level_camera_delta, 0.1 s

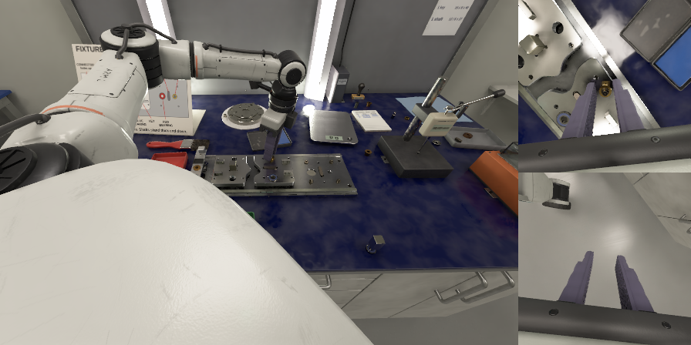R 365 307 -93, 0 100 0, 77 0 64, 35. L 34 433 506, -12 99 6, 45 0 89, 26. Base. Head 52 46. Camera 487, 0 72 70, 100 0 0

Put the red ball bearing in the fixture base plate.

L500497499 B500500500 E499500
